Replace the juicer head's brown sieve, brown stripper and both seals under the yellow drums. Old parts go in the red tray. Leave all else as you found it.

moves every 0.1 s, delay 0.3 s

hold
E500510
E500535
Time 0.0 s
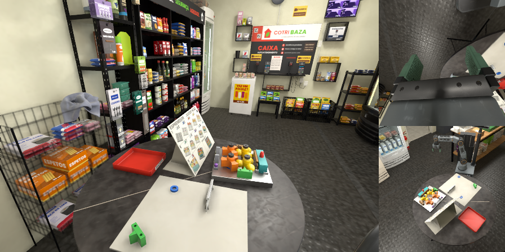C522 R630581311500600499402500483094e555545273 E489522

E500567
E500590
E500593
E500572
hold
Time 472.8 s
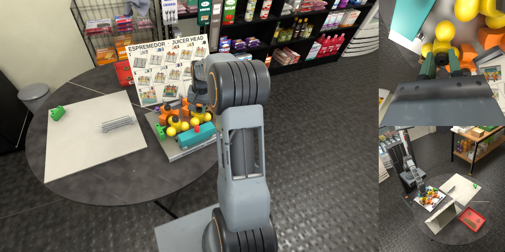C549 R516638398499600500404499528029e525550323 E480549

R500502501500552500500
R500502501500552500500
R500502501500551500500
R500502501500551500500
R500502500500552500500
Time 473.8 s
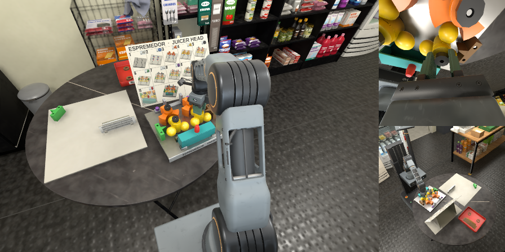C549 R515638398500600501557499582029e525550323 E480549

hold
hold
hold
R499501500500500500515
R499501500500500500510
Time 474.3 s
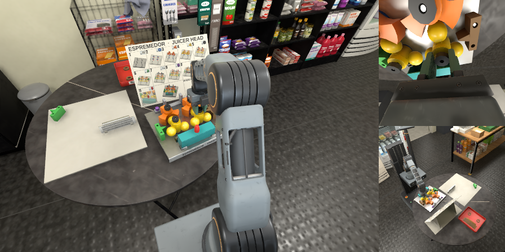C549 R515638398501600501592499540029e525550323 E480549

hold
hold
R501500500500487500500
R501500500500466500500
R500500500500451500500
R500500500500446500500
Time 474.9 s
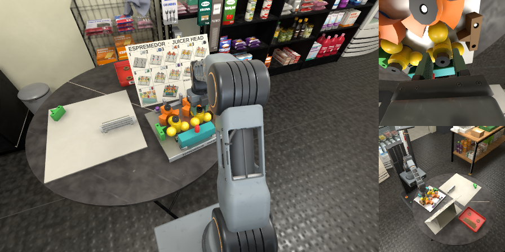C549 R515639398501600501591499541040e525550323 E480549

R500500500500445500500
R500500500499444500500
R500499500499444500500
R500500501500445500500
R500500501500445500500
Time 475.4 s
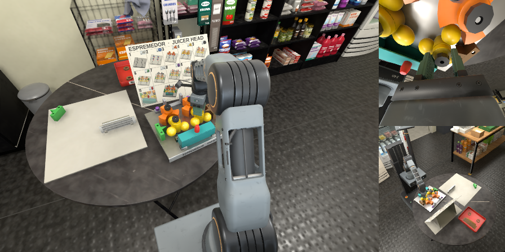C549 R515639398500600501524499597039e525550323 E480549

R501500500500445500500
R501500500500445500500
R501500500500445500500
R500500500500444500500
R499500500500444500500
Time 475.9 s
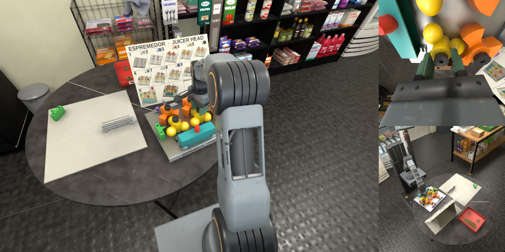C549 R516639398500600500431500572039e525550323 E480549

R499499500500445500500
R499500500500445500500
R500500500500445500500
R500500500500445500500
R500500500500445500500
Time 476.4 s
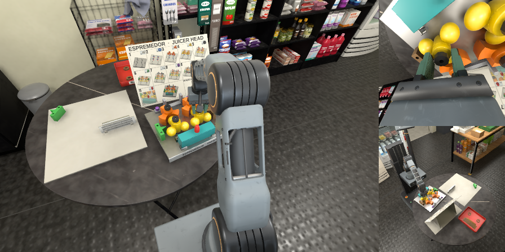C549 R516638399500600500402500479039e525550323 E480549

R500500500500445500500
R500500500500445500500
R500500500500445500500
R501500500500444500500
R501500500500444500500
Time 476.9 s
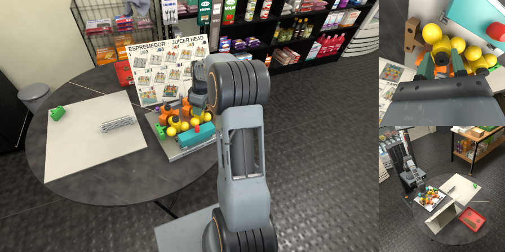C549 R515639399500600499465499406039e525550323 E480549

R500500500500445500500
R500499500500445500500
R500499500501445500500
R500499500501445500500
R500500500500457500500
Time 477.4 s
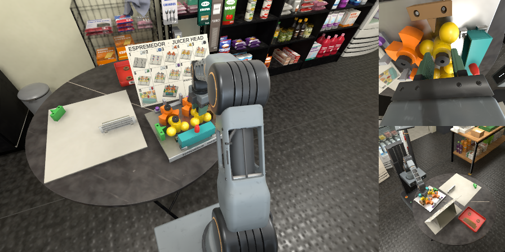C549 R515639399500600499561499421039e525550323 E480549

R500500501500478500500
R500500500500494500500
R500500500
R500500500500501500461
hold
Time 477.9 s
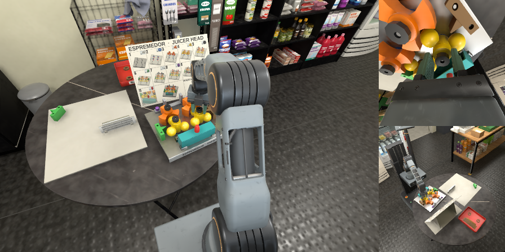C549 R515638398500600500598500479039e525550323 E480549

R500500500500500500500
hold
hold
hold
hold
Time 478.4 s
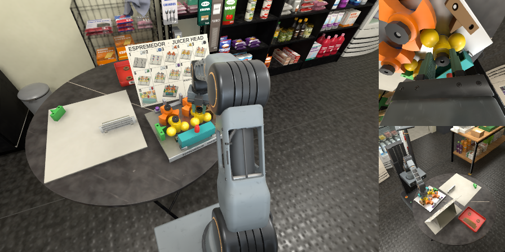C549 R515638398501600500598500479030e525550323 E480549

hold
R500501500500521500500
R500501500500542500500
R500501499500551500500
R500501499500551500500
R499501500500552500500
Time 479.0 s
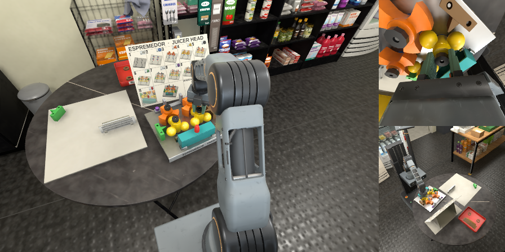C549 R515638399501600500591500459028e525550323 E480549

R499501500500552500500
R499501500500551500500
R499501500500551500500
R499502501500552500500
R499502501500552500500
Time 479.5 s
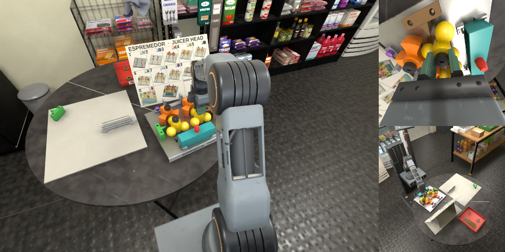C549 R515638399501600500521500402028e525550323 E480549

R499502501500552500500
R499502501500552500500
R498502501500551500500
R498502502500551500500
R498502501500552500500
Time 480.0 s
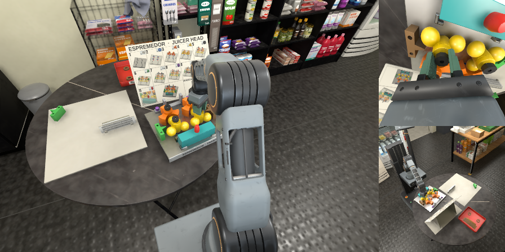C549 R516638399500600499433500426028e525550323 E480549

R499502501500552500500
R499501501500551500500
R499501501500551500500
R499501502500552500500
R500501502500552500500
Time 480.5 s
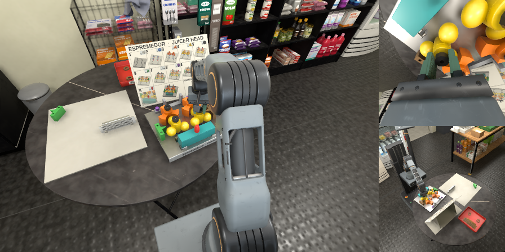C549 R516638398499600499401500510028e525550323 E480549

R500501502500552500500
R500501502500552500500
R500501501500551500500
R500502501500551500500
R500502501500552500500
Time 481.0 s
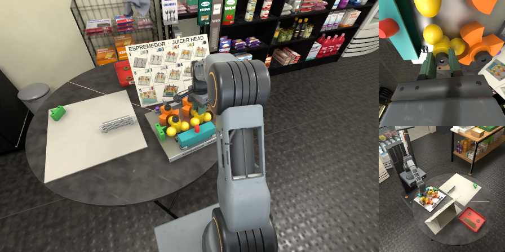C549 R516638398499600500450500587028e525550323 E480549

R500502500500552500500
R500502500500551500500
R500503500500551500500
R500502500500552500500
R500502499499549500500
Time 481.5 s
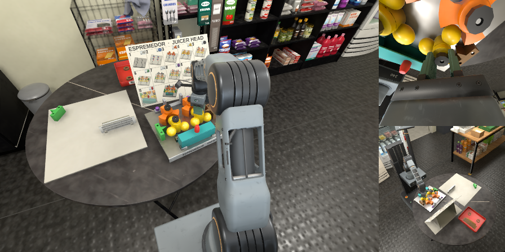C549 R515639398500600501540499592028e525550323 E480549

R499502499500531500500
hold
hold
R499502499499500500500
hold
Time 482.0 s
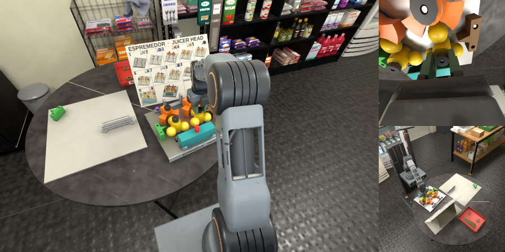C549 R515639398500600501592499540028e525550323 E480549

hold
R499502499500499500515
R499502499500499500511
hold
hold
hold
